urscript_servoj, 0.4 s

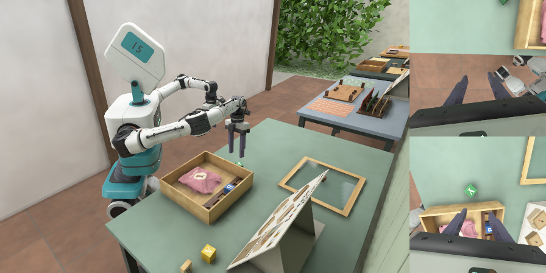R joints 107 7 -104 64 105 -96 20, 534 -74 140, -1 -18 -98, 57 -81 14, 66. L joints 103 52 -91 110 101 -96 24, 425 231 136, 0 0 -100, -56 -83 1, 60. Torso joints 290. Base. Camera 352 -1090 801, 2 88 -48, 100 -4 -3
servoj([1.8743, 0.1224, -1.8200, 1.1179, 1.8374, -1.6790, 0.3418]) # right
rq_move(124) # right
servoj([1.7979, 0.9105, -1.5907, 1.9126, 1.7616, -1.6736, 0.4175]) # left
rq_move(136) # left
set_torso([0.290])
set_base([0.000, 0.000, 0.0000])

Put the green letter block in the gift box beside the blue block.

servoj([1.8322, 0.1112, -1.7779, 1.0469, 1.8626, -1.6068, 0.5613]) # right
set_base([0.000, 0.000, 0.0002])
